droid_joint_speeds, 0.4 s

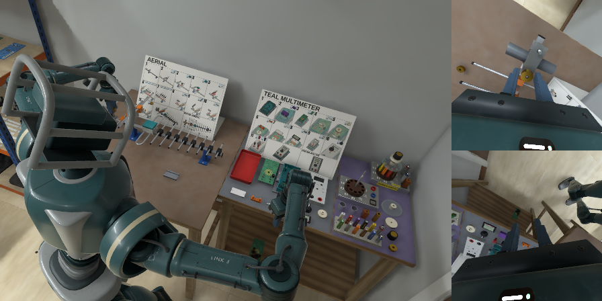R joints 111 66 -110 96 98 -88 141, 461 -381 182, 0 0 -100, -92 39 0, 32. L joints 88 83 -90 92 89 -88 136, 408 507 133, 0 1 -100, 80 60 0, 32. Torso joints 429. Base. Camera -141 -558 1056, 57 42 -71, 68 -73 11

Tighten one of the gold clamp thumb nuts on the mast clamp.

[-0.01, 0.00, -0.01, 0.00, -0.01, 0.01, 0.00, 0.71, -0.02, -0.01, 0.00, -0.01, 0.01, 0.01, 0.48, 0.86, 0.006, 0.000, 0.000, 0.000]
